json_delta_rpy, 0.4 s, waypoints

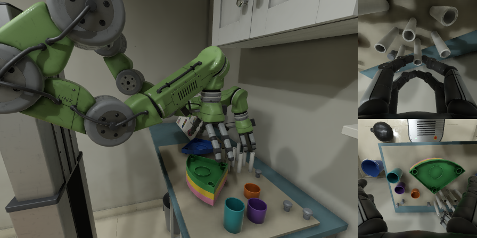R 371 -118 227, 0 0 -100, 0 100 0, 126, tips 18 -101 127, 18 102 129, -18 102 129, -18 -102 129. L 656 45 106, 28 -13 -95, 43 90 0, 10, tips 18 13 146, 18 -13 145, -18 -6 142, -18 4 142. Base. Camera 147 -586 478, 25 92 -29, 96 -26 0

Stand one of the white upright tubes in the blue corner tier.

{"right": {"thumb": {"thumb_x": 0.0, "thumb_y": -0.6, "thumb_z": 0.2}, "index": {"index_x": 0.0, "index_y": -0.5, "index_z": 0.0}, "middle": {"middle_x": 0.0, "middle_y": -0.5, "middle_z": 0.0}, "ring": {"ring_x": 0.0, "ring_y": 0.5, "ring_z": 0.0}}, "left": {"position": {"x": -0.8, "y": 0.6, "z": 8.7}, "grip": 0.00, "thumb": {"thumb_x": 0.0, "thumb_y": -31.0, "thumb_z": -19.0}, "index": {"index_x": 0.0, "index_y": 43.9, "index_z": -31.5}, "middle": {"middle_x": 0.0, "middle_y": 34.4, "middle_z": -25.4}, "ring": {"ring_x": 0.0, "ring_y": -34.0, "ring_z": -25.0}}, "base": {"forward": 0.1, "left": -0.1, "turn_left": 0.0}}
